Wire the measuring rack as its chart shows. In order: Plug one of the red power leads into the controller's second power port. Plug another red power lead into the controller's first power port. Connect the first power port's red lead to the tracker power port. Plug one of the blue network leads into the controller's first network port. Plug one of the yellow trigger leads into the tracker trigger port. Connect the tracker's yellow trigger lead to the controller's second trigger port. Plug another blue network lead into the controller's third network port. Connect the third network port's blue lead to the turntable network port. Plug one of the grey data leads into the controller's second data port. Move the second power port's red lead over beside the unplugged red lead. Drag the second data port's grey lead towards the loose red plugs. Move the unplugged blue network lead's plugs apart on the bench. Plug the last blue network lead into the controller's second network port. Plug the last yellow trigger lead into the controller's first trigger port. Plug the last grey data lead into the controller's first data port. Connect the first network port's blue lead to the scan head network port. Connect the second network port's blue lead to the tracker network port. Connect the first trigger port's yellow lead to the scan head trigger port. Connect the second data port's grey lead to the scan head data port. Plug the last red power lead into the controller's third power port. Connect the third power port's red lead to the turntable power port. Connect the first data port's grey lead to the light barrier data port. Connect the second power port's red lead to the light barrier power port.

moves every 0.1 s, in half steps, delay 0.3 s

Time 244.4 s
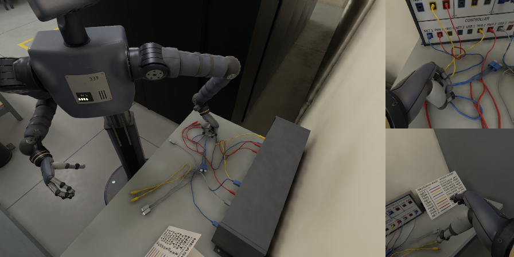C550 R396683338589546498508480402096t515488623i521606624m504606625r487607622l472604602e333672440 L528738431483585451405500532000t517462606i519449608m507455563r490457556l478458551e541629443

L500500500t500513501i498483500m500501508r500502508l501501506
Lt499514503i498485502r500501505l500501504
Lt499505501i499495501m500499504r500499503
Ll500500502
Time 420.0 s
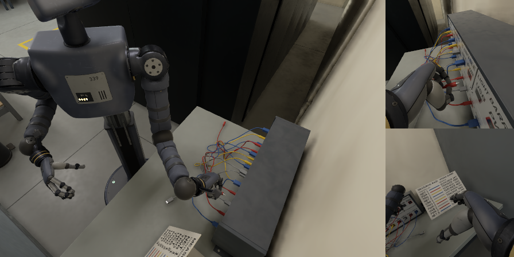C550 R396683338589546498508480402096t515488623i521606624m504606625r487607622l472604602e333672440 L532703336543588483460502408000t514465606i519445609m507454562r490456555l478458550e471686390

hold
hold
hold
hold
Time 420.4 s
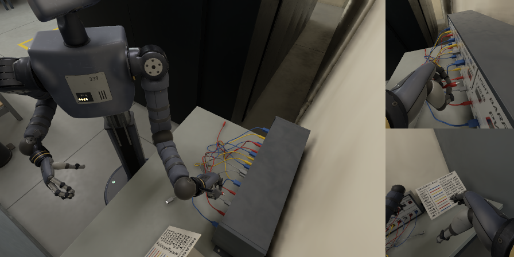C550 R396683338589546498508480402096t515488623i521606624m504606625r487607622l472604602e333672440 L532703336543588483460502408000t514465606i519445609m507454562r490456555l478458550e471686390

hold
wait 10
L512500503500500503500
L524500505501502504500
L531500504501504504500
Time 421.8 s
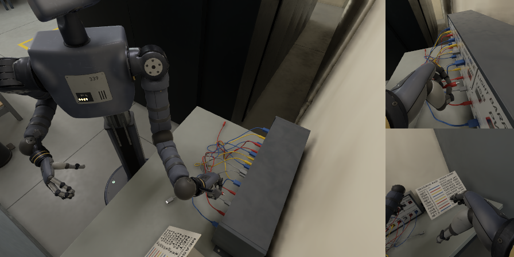C550 R396683338589546498508480402096t515488623i521606624m504606625r487607622l472604602e333672440 L532703336543588483460502408000t514465606i519445609m507454562r490456555l478458550e471686390

L528500504502504506500
L526500501502502506500
L520500497501502504500
L512500496500502503500
